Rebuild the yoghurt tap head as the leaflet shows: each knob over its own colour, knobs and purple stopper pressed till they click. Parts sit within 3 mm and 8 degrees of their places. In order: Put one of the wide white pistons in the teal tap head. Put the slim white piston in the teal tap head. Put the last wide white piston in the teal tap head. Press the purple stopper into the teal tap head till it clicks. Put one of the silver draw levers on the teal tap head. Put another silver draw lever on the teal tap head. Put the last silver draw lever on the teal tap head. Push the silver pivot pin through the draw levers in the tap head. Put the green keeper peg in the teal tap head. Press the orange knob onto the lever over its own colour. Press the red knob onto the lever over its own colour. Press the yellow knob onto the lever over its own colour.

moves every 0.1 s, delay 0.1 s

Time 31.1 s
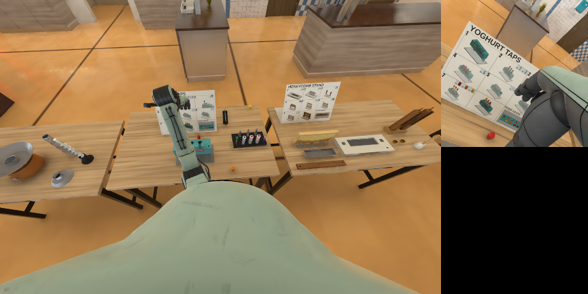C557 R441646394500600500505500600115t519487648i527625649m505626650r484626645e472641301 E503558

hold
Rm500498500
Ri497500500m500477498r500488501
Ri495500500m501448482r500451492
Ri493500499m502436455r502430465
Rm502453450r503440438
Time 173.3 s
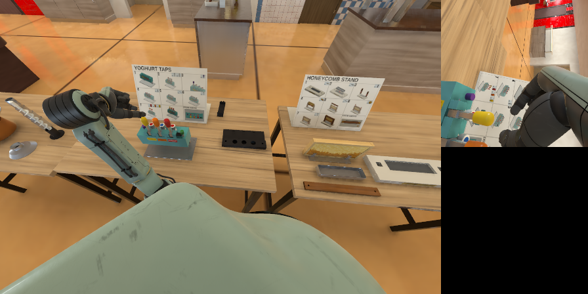C555 R415592360542570557421498561024t521525649i520584650m509553579r487551572e445625289 E553555

R500485499t499491500i500510500m500500508r500499506
R500492500t500495500m500499504r500498505
Rt500499500m500500503r500499503
hold
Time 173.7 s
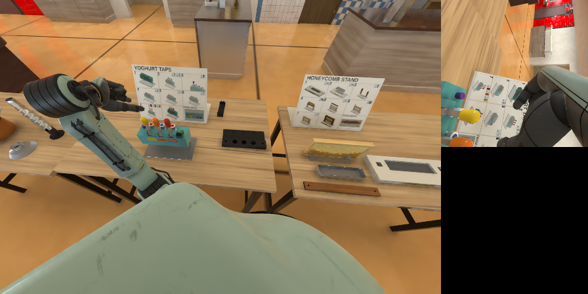C555 R415586360542570557421498561039t520516649i520595650m508552588r487549579e443622290 E553555

Rr500500501
hold
hold
hold
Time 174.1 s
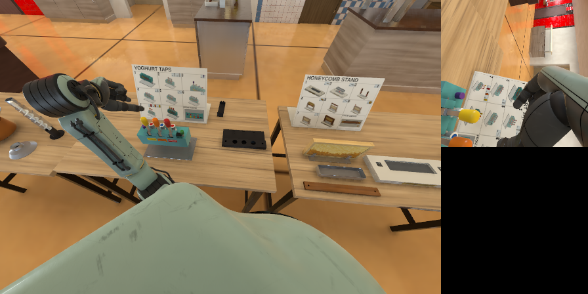C555 R415586360542570557421498561038t520516649i520595650m508552589r487548580e443622290 E553555

hold
hold
hold
hold
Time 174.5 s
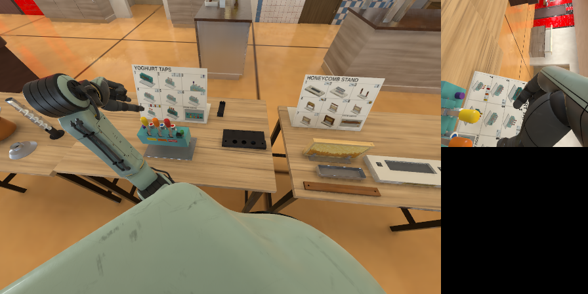C555 R415586360542570557421498561038t520516649i520595650m508552589r487548580e443622290 E553555

done
